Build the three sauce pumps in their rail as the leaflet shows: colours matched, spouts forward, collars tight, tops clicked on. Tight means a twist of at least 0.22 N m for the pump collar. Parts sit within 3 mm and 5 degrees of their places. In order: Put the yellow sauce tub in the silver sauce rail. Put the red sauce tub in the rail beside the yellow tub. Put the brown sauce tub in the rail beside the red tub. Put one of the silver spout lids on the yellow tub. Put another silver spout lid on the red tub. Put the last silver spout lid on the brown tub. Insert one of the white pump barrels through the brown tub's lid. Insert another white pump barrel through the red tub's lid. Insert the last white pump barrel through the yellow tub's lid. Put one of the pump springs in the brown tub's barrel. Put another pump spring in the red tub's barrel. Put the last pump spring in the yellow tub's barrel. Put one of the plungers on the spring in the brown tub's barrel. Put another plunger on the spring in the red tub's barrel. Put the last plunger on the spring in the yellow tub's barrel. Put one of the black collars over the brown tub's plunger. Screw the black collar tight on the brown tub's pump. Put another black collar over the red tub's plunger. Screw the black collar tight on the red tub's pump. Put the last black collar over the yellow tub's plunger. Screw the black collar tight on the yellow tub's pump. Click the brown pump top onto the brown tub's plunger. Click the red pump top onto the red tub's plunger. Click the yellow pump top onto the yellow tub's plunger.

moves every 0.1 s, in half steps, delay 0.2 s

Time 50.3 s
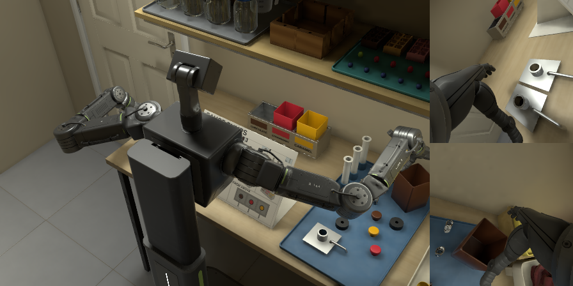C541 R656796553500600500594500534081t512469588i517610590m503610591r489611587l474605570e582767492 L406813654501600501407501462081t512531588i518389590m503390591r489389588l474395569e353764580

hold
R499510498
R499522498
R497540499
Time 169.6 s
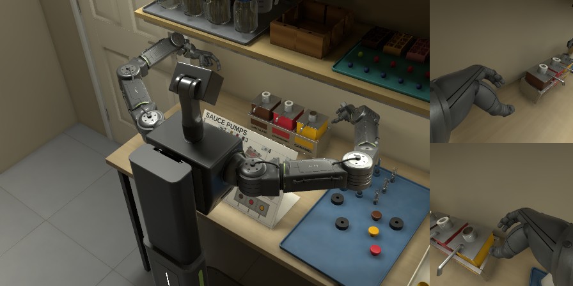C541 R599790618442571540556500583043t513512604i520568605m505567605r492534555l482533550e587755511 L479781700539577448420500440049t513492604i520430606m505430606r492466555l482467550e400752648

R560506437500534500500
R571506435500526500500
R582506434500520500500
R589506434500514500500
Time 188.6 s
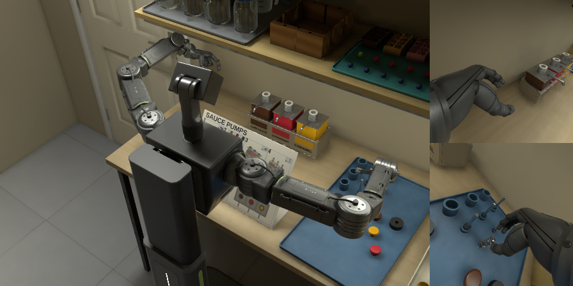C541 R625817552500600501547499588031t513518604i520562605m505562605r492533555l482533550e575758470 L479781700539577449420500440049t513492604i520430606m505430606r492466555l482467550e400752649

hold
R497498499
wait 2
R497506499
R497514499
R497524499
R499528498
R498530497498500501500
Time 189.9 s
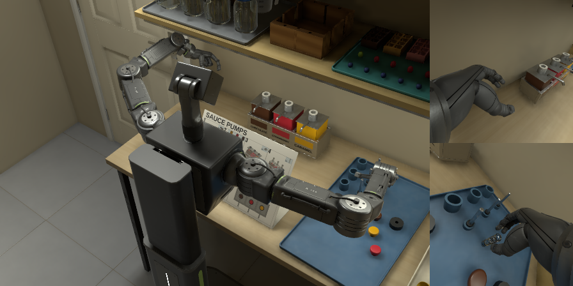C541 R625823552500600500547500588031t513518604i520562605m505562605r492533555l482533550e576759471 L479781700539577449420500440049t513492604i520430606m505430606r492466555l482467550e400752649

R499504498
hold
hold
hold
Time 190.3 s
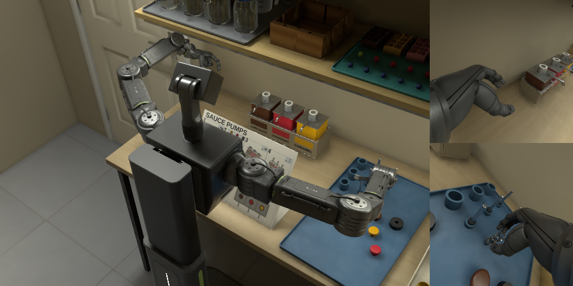C541 R625825552500600500547501588031t513518604i520562605m505562605r492533555l482533550e576759472 L479781700539577449420500440049t513492604i520430606m505430606r492466555l482467550e400752649

Rt500505500i500494500m500495500
hold
Rt500505500i500494500m500495500
Rt500504500i500494500m500495500
Rt500504500i500494500m500495500
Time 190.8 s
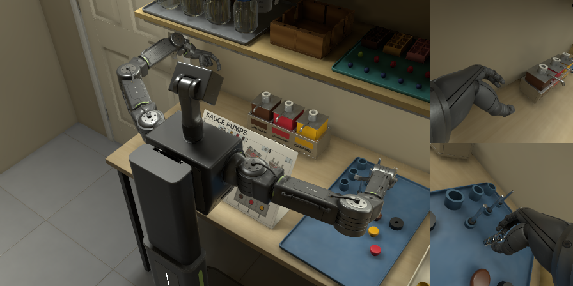C541 R625825552500600500547500588023t513522604i520556606m505557605r492533555l482533550e576759472 L479781700539577449420500440049t513492604i520430606m505430606r492466555l482467550e400752649

Rt500504500i500494500m500495500
Rt500504500i500494500m500495500
Rt500504500i500494500m500495500
Rt500502499i500498499m500499499
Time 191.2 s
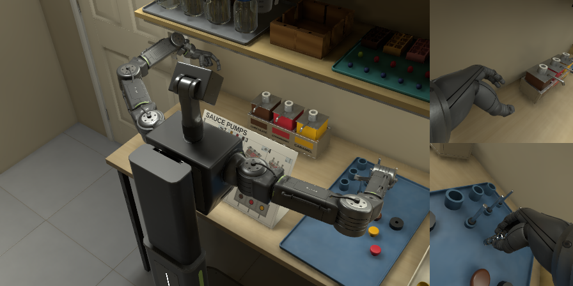C541 R625825552500600500547500588013t513526605i520550606m505552605r492533555l482533550e576759472 L479781700539577449420500440049t513492604i520430606m505430606r492466555l482467550e400752649

Rt500508497i499497498m500498498r500500499l500500499
Rt501511497i499497498m500497498r500500497l500500498
Rt501510497l501500498
Ri499495499l501500498
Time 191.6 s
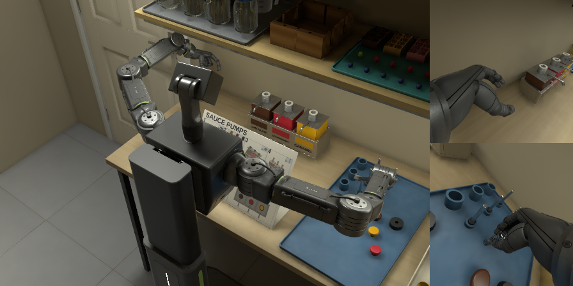C541 R625825552500600500547500588010t513527604i520548605m505551605r492533555l482533550e576759472 L479781700539577449420500440049t513492604i520430606m505430606r492466555l482467550e400752649

Rt501508498i499495498r500500498l501500498
R499496498m500495498r500500498
R499480498r500500498l500500498
R499458498
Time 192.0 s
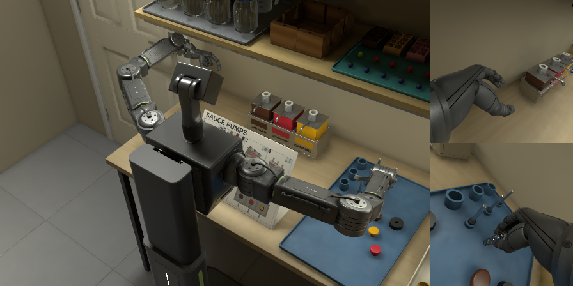C541 R625825552500600500547500588010t513527604i520548605m505551605r492533552l483533547e576759472 L479781700539577449420500440049t513492604i520430606m505430606r492466555l482467550e400752649

R499428498502500499500m500496499r500500498l500500498
R497406502
R488404519502498499500
R474414543500496500500m500496498r500501498l500501499
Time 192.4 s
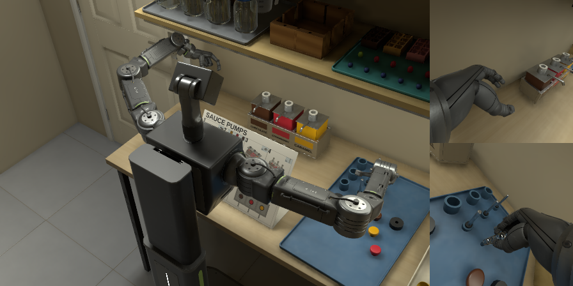C541 R625818552500600500547500588010t513527604i520548605m505551605r492533550l482533545e575758470 L479781700539577449420500440049t513492604i520430606m505430606r492466555l482467550e400752649

R461434567500494500500
R451446582500492500500
R448454589500490500500
R445456588500490500500e529480557 Le504500500
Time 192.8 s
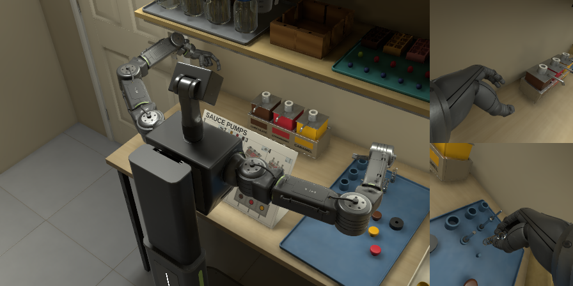C541 R621804560500600500545500589010t513527604i520548605m505550605r492534548l482534544e576757471 L479781700539577449420500440049t513492604i520430606m505430606r492466555l482467550e400752649

R445456588500490500500e526474561
R444454586500492500500r500501499l500501499
R441454585500492500500
R436458584500492500500
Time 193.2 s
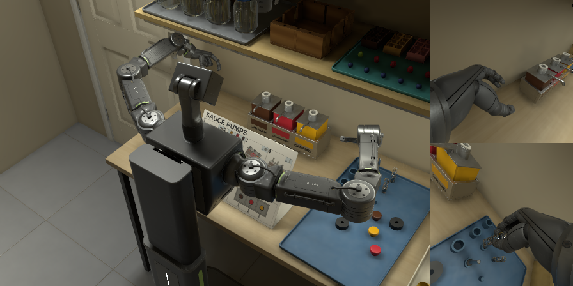C541 R612797575500600500540500592010t513527604i520548605m505550605r492534548l482534544e581754480 L479781700539577449420500440049t513492604i520430606m505430606r492466555l482467550e400752649

R430462583502492499500
R425466578502492499500
R421468579503492501500
R421468579501492502500e509470578
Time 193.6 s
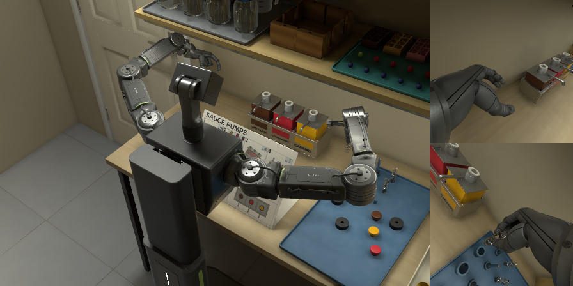C541 R601790590501600500536500593010t513527604i520548605m505550605r492535547l482535543e584750491 L479781700539577449420500440049t513492604i520430606m505430606r492466555l482467550e400752649

R422468580501492502500
R423468582500492500500
R425472581502492499500
R424474579502492499500
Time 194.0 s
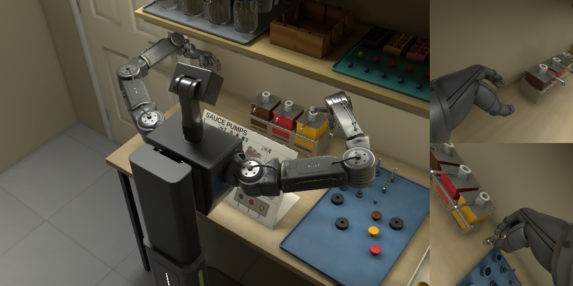C541 R588785603500600500532500595010t513527604i520548605m505550605r492535547l482535543e586745504 L479781700539577449420500440049t513492604i520430606m505430606r492466555l482467550e400752649

R424476579500492500500e488472590
R425474578501494502500e482472592
R425474581501494502500e477472595
R428478584t502509497i499496499r499501500
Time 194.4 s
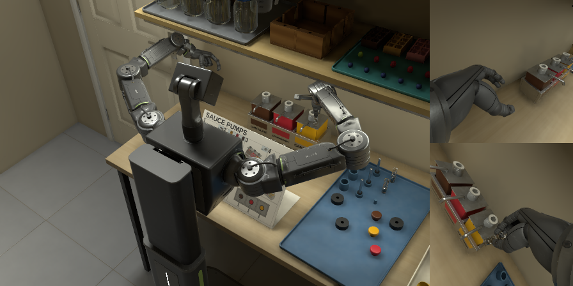C541 R576780617500600500527500596010t513527604i520548605m505550605r492535547l482535543e585741519 L479781700539577449420500440049t513492604i520430606m505430606r492466555l482467550e400752648

R430482587502496499500
R433488588
R432492591
R432494591e446492599
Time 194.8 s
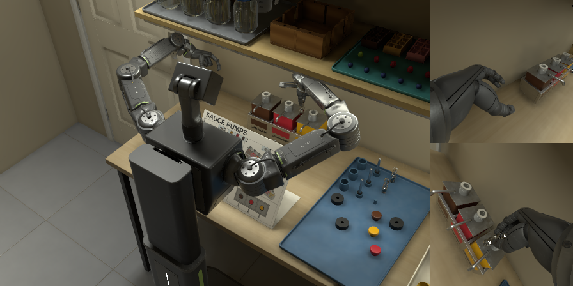C541 R563777632500600499525501597009t514528604i521549606m505550605r491536547l482535543e581737535 L479781700539577449420500440049t513492604i520430606m505430606r492466555l482467550e400752648

R432494591503498501500e438494596
R432494591e433498595
R432492591e427504594
R431490589e419506591
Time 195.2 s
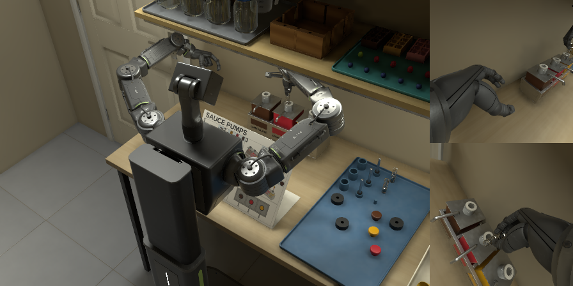C541 R552776648500600499524501597009t514528604i521549606m505550605r491536547l482535543e572735551 L479781700539577449420500440049t513492604i520430606m505430606r492466555l482467550e400752648

R436496581e419510582
R441502569e423514571
R452506553t500508498i498494498e436514556
R467506538502498499500
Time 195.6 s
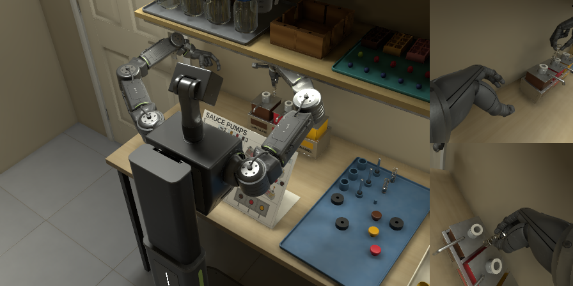C541 R541775663500600499524501597009t514528604i521549606m505550605r491536547l482535543e560736566 L479781700539577449420500440049t513492604i520430606m505430606r492466555l482467550e400752648

R482504520
R492502507
R497500499502500499500
hold
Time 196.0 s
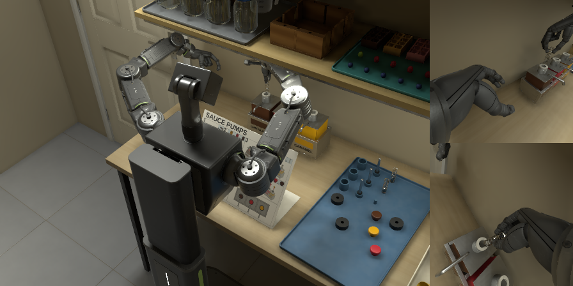C541 R535776670500600500523500597010t513527604i520548605m505550605r491536547l482535543e551737574 L479781700539577449420500440049t513492604i520430606m505430606r492466555l482467550e400752648

hold
hold
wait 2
R503498494
hold
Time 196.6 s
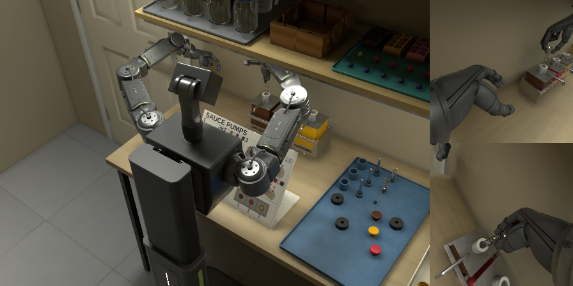C541 R535777670500600500523500597010t513527604i520548605m505550605r491536547l482535543e550737574 L479781700539576448420500440049t513492604i520430606m505430606r492466555l482467550e400752648

hold
hold
Rt499508498i499495499
hold
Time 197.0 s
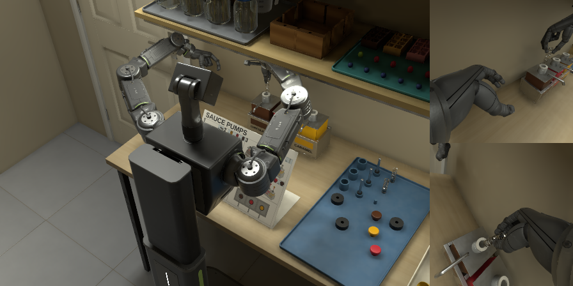C541 R535776670500600500523500597010t513527604i520548605m505550605r491536547l482535543e551737574 L479781700539576449420500440049t513492604i520430606m505430606r492466555l482467550e400752648

hold
R498500497
R494502494
R493504495
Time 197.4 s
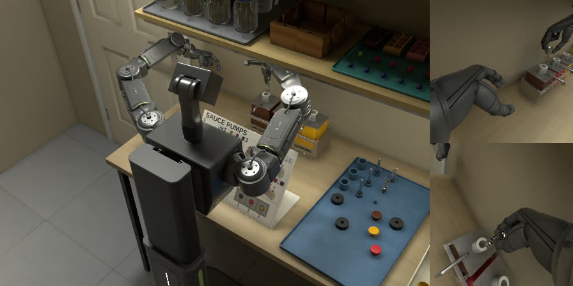C541 R535776670500600500523500597010t512527604i520548606m505550605r491536547l482535543e551737574 L479781700539576449420500440049t513492604i520430606m505430606r492466555l482467550e400752648

R494506494t501509497i500496498
R497508495
R500508496
R502508496
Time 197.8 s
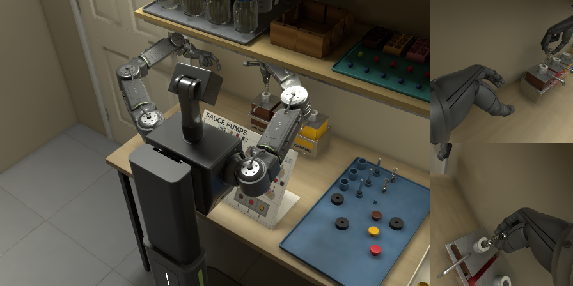C541 R534777670500600500523500597009t512527604i520548606m505550605r491536547l482535543e551738574 L479781700539576449420500440049t513492604i520430606m505430606r492466555l482467550e400752648

R501510495
R500510496
R500510496
R501510497
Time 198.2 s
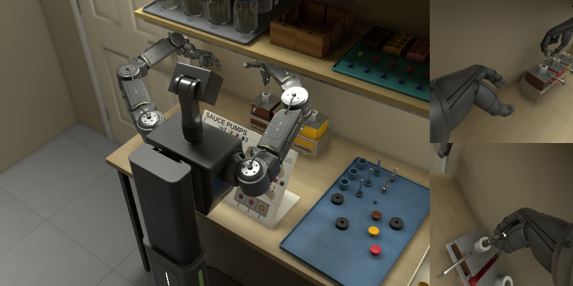C541 R534779670500600500523500597009t512527604i521548605m505551605r491536547l482535543e551738574 L479781700539576448420500440049t513492604i520430606m505430606r492466555l482467550e400752648

R501512497t502508498
R502510496
R501506495
hold
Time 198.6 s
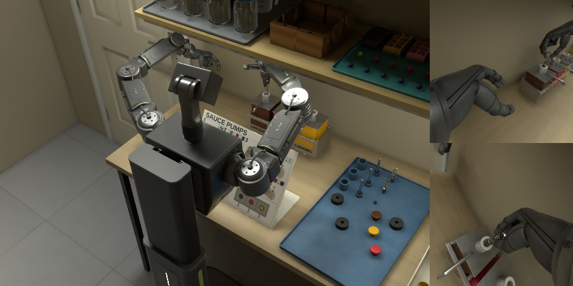C541 R534781670500600500523500597009t513527604i521548605m505551605r491536547l482535543e551739574 L479781700539576449420500440049t513492604i520430606m505430606r492466555l482467550e400752648

R500500496
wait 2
R500504496
R500512496
R500522496
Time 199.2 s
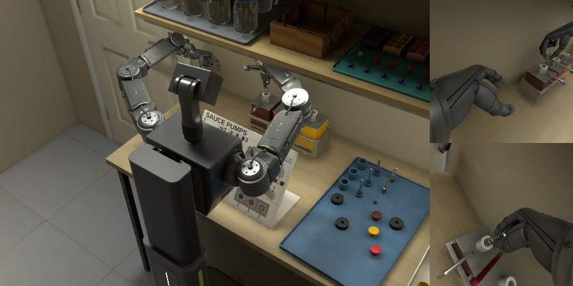C541 R534782670500600500523500597010t513527604i521548605m505551605r491536547l482535543e552740574 L479781700539576449420500440049t513492604i520430606m505430606r492466555l482467550e400752648

R500528496
R500530496
R500528496
R502524496
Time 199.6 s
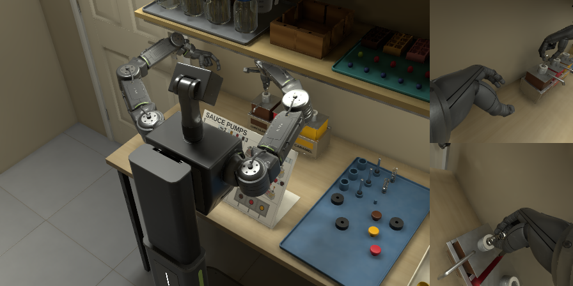C541 R534785670500600500523500597010t513527604i521548605m505551605r491536547l482535543e552741574 L479781700539576449420500440049t513492604i520430606m505430606r492466555l482467550e400752648

R502516496
R502510496
hold
hold
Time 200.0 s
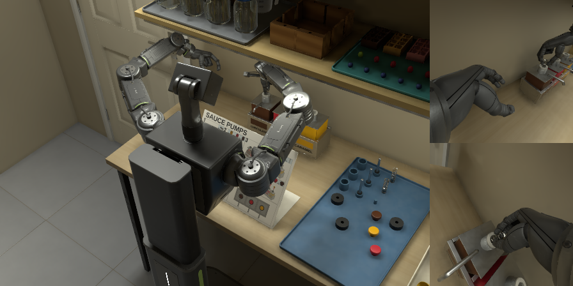C541 R534790670500600500523500597009t513527604i521548605m505551605r491536547l482535543e553744574 L479781700539576449420500440049t513492604i520430606m505430606r492466555l482467550e400752648

hold
Rt501506499i499496499m500497499
Rt500502500i500499500m500499500
Rt500499500i500501500m500501500
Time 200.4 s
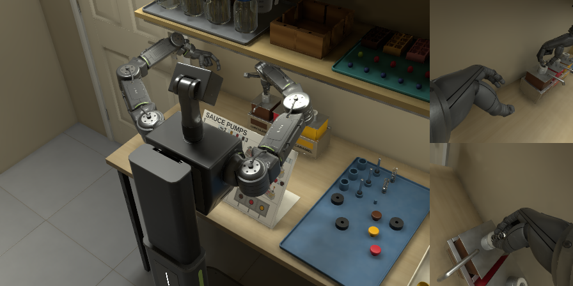C541 R534790670500600500523500597010t513527604i521548605m505551605r491536547l482535543e553744574 L479781700539576449420500440049t513492604i520430606m505430606r492466555l482467550e400752648

Ri500501500m500501500
Rt500498500i500502500m500502500
Rt500498500i500503500m500503500
Rt500495500i500507500m500506500r500499501l500500501
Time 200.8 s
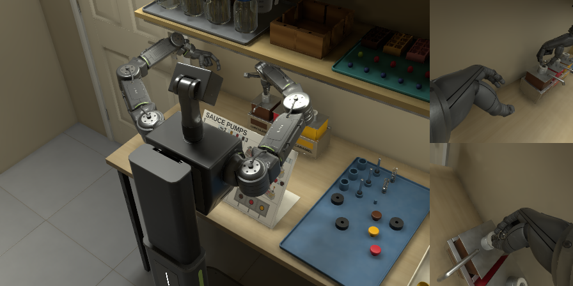C541 R535790670500600500523500597013t513526605i521550606m505552605r491536547l482535543e553744574 L479781700539576449420500440049t513492604i520430606m505430606r492466555l482467550e400752648

Rt500492500i499511500m500508500r501498503
Rt500494500r500499505l500498504
Rl500499503
Rr500500502l501499504
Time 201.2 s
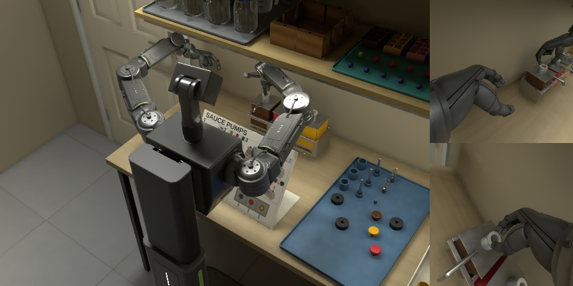C541 R534790670500600500523500597027t513520605i520558606m505559605r492534549l481535544e553744574 L479781700539576449420500440049t513492604i520430606m505430606r492466555l482467550e400752648

Rr500500502l501499503
hold
Rr500500502
Rr500500502l500500501
hold
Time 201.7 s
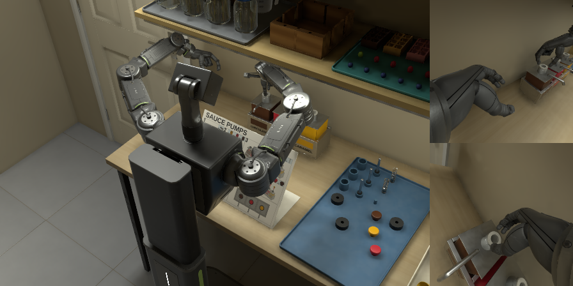C541 R534790670500600500523500597031t513518605i520562606m505561605r491534554l482533549e553744574 L479781700539576449420500440049t513492604i520430606m505430606r492466555l482467550e400752648

hold
R502482492
R510468485
R525464464500502500500e529474474
R545474441e550474455
R563488426500504500500
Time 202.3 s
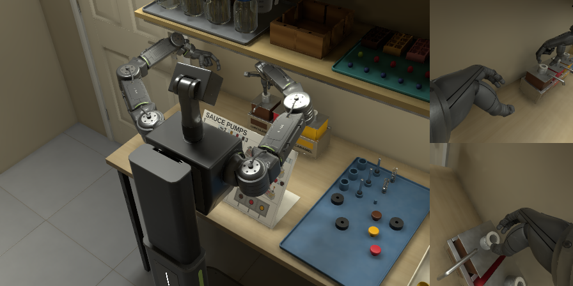C541 R535788669500600500523500597031t513517605i520562606m505561605r491534555l482533550e553743574 L479781700539576448420500440049t513492604i520430606m505430606r492466555l482467550e400752648

R574500417500504500500
R578504415500504500500
R578506412498504501500
R578508412498504501500e561500418
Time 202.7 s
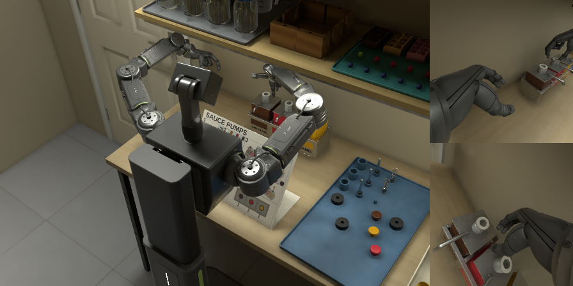C541 R544785659501600501525499597031t513517605i520562606m505561605r491534555l482533550e564739564 L479781700539576448420500440049t513492604i520430606m505430606r492466555l482467550e400752648

R577508411498504501500
R575508410498504501500
R575510410498504501500
R576510412498504501500
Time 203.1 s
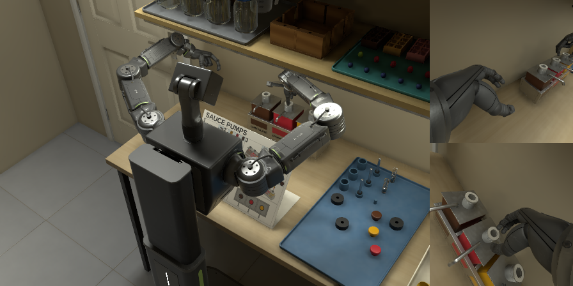C541 R557787645500600501527499596031t513517605i520562606m505561605r491534555l482533550e575739550 L479781700539576448420500440049t513492604i520430606m505430606r492466555l482467550e400752648

R576512412498504501500e534510411
R577512411497504499500e528510409
R579510410499504498500e524512410
R577512411500504500500e519516410
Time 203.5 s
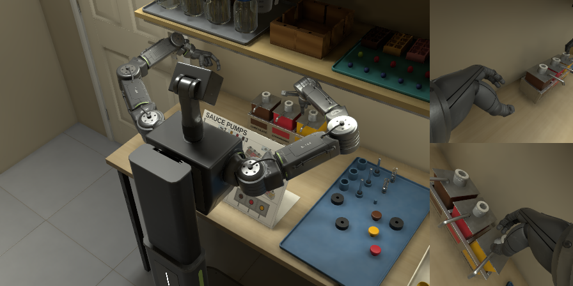C541 R570789631500600501529499596031t513517605i520562606m505561605r491534555l482533550e582741534 L479781700539576448420500440049t513492604i520430606m505430606r492466555l482467550e400752648

R577516413
R579522417
R580528419
R584530421
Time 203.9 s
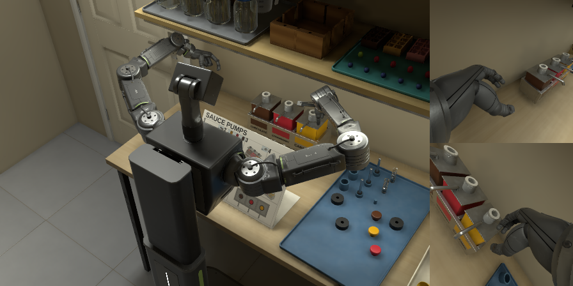C541 R583791616500600501531499595031t513517605i520562606m505561605r491534555l482533550e586744518 L479781700539576448420500440049t513492604i520430606m505430606r492466555l482467550e400752648

R582530422
R582530422
R579530421e494516443
R578530420497504499500
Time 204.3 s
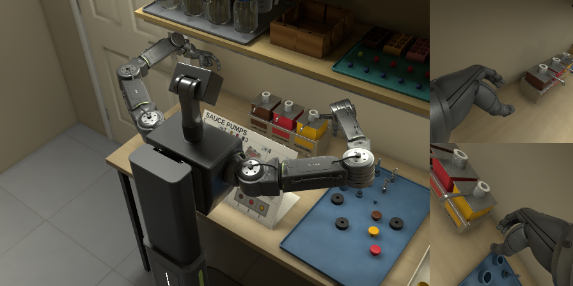C541 R597796603500600501531499595031t513517605i520562606m505561605r491534555l482533550e587749505 L479781700539576448420500440049t513492604i520430606m505430606r492466555l482467550e400752649

R576528421499508498500
R577526418500512500500
R580526416500512500500
R581526418500514500500
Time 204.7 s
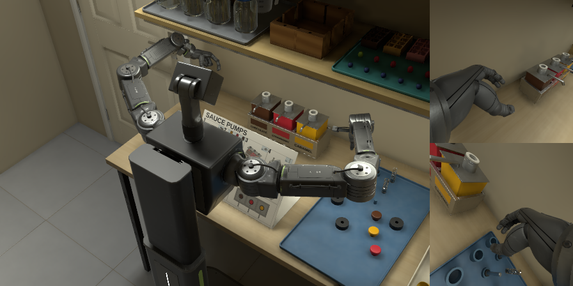C541 R610801590500600500533500594031t513517605i520562606m505561605r491534555l482533550e585752495 L479781700539577448420500440049t513492604i520430606m505430606r492466555l482467550e400752649

R583526419499514498500
R579528421499516498500
R575530426499514498500
R560538440500512500500
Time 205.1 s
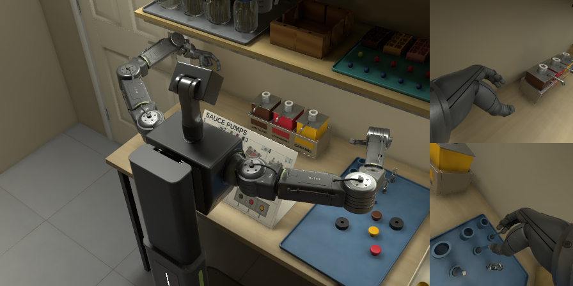C541 R624806576500600501540500592031t513517605i520562606m505561605r491534555l482533550e583754487 L479781700539577449420500440049t513492604i520430606m505430606r492466555l482467550e400752649

R542546457500508500500
R524546477
R510542489499502498500
R504526495499502498500
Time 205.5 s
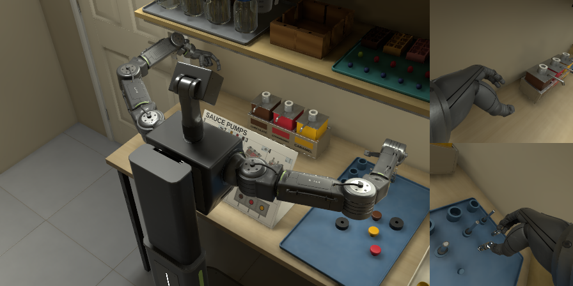C541 R635812566499600501546500589031t513517605i520562606m505561605r491534555l482533550e583757484 L479781700539577449420500440049t513492604i520430606m505430606r492466555l482467550e400752649

hold
hold
hold
hold
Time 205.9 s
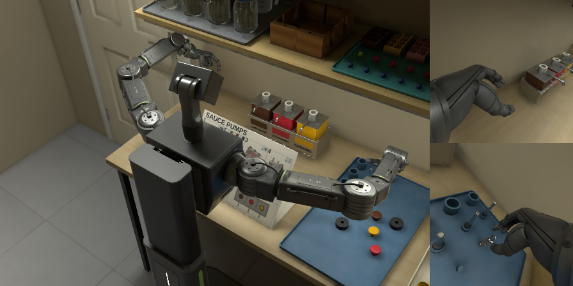C541 R637817565500600500547500588031t513517605i520562606m505561605r491534555l482533550e583758485 L479781700539577449420500440049t513492604i520430606m505430606r492466555l482467550e400752649

hold
R496500500
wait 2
R497498499
hold
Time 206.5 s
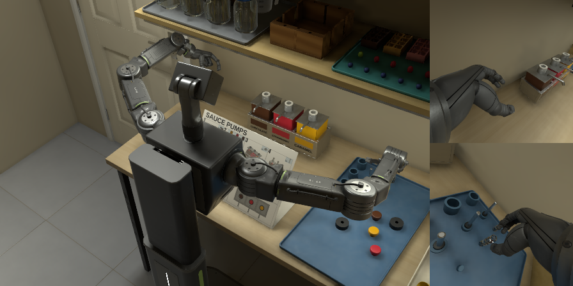C541 R636818565500600500548500588031t513517605i520562606m505561605r491534555l482533550e583758485 L479781700539577449420500440049t513492604i520430606m505430606r492466555l482467550e400752649

hold
R498504501
R499512503
R499522503
R501528502
R500528500e505502513
R500526500e505500513
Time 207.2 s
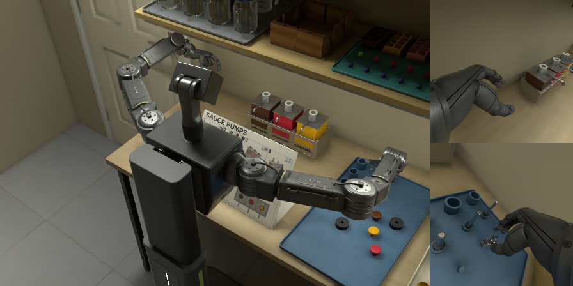C541 R636819565500600500548500588031t513517605i520562606m505561605r491534555l482533550e583758486 L479781700539577449420500440049t513492604i520430606m505430606r492466555l482467550e400752649

R500520500
R499514498
R499508498
hold
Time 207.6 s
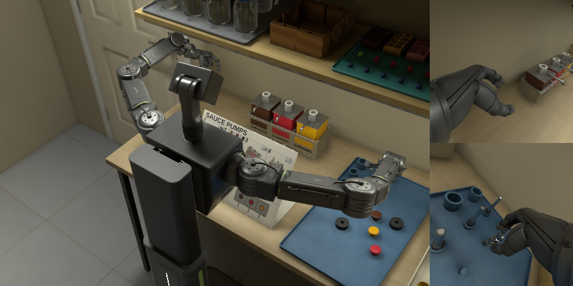C541 R637824566500600500548500588031t513517605i520562606m505561605r491534555l482533550e584759488 L479781700539577449420500440049t513492604i520430606m505430606r492466555l482467550e400752649

hold
hold
Rt500503500i500496500m500497500
Rt500505500i500494500m500495500
Rt500505500i500493500m500495500
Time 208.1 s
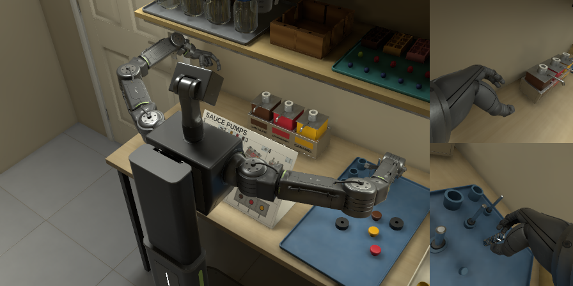C541 R637825566500600500548500588031t513517605i520562606m505561605r491534555l482533550e584759488 L479781700539577449420500440049t513492604i520430606m505430606r492466555l482467550e400752649

Rt500505500i500493500m500495500
Rt500504500i500493500m500495500
Rt500504500i500493500m500495500
Rt500504500i500493500m500495500
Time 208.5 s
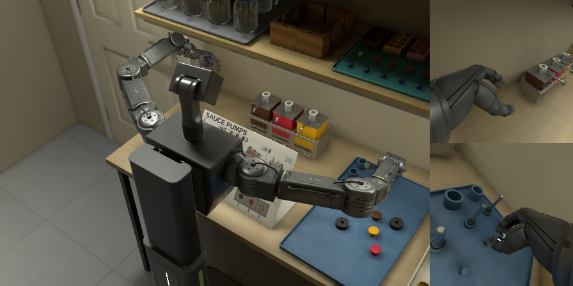C541 R637825566500600500548500588020t513523605i520554606m505556605r491534555l482533550e584759488 L479781700539577449420500440049t513492604i520430606m505430606r492466555l482467550e400752649

Rt500505500i500493499m500495500
Rt500501500i500497499m500499500
Rt500506498i499496498m500498498
Rt501512496i498495498m500496498r500500498l500500498
